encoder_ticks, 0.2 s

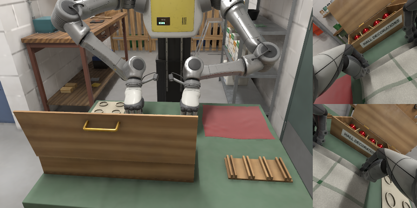R joints 77 44 -118 112 12 -60 128, 615 -105 18, 10 6 -99, 99 0 10, 0, tips 18 45 134, 26 59 136, 6 58 134, -11 60 132. L joints 42 36 -71 109 8 -76 86, 616 74 18, 10 -6 -99, -99 0 -10, 0, tips 17 -43 133, 25 -58 136, 7 -59 135, -11 -60 132. Torso joints 787. Base. Camera 1416 73 539, -88 -12 -47, -11 99 -3
2930,2553,705,3320,2180,1363,3501,0,18,45,134,26,59,136,6,58,134,-11,60,132,2525,2460,1240,3288,2137,1187,3023,0,17,-43,133,25,-58,136,7,-59,135,-11,-60,132,787,0,0,2048

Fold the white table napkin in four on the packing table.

2929,2554,705,3320,2177,1364,3501,12,17,36,135,25,64,135,7,65,136,-11,63,132,2525,2460,1240,3288,2137,1187,3023,10,16,-38,134,25,-64,135,6,-64,135,-11,-63,132,787,0,0,2048
